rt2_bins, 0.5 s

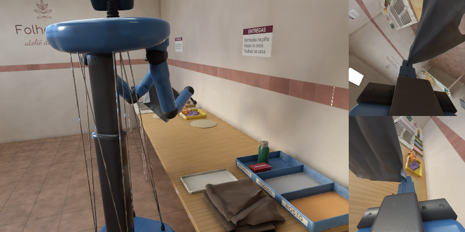R 692 -177 303, 81 41 -42, 57 -44 69, 2. L 584 44 538, 68 63 -37, -67 35 -65, 2. Base. Camera -1184 -750 720, 91 32 -28, 32 -95 -4

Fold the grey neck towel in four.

0 132 114 164 88 120 161 255 105 135 115 84 110 143 255 128 128 128
